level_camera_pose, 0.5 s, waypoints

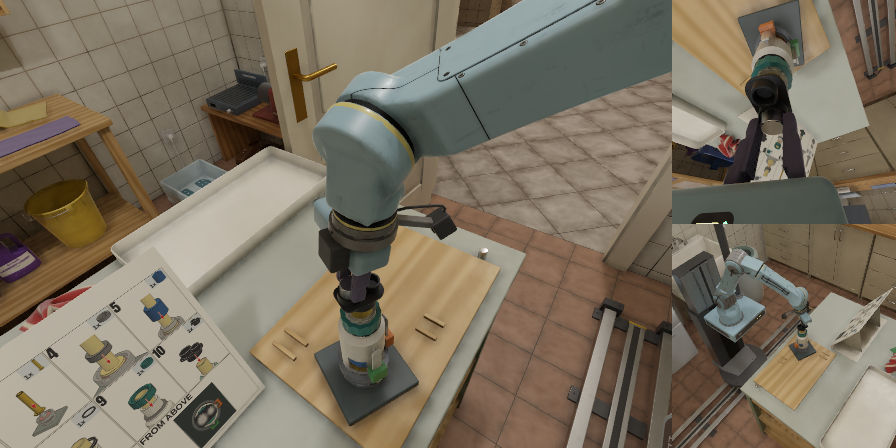R -7 339 252, -13 99 -6, 46 0 -89, 24. Camera 603, -6 68 73, 100 9 0
R498585313487599494546500411024

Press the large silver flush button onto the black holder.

R498585313487599494546500411000
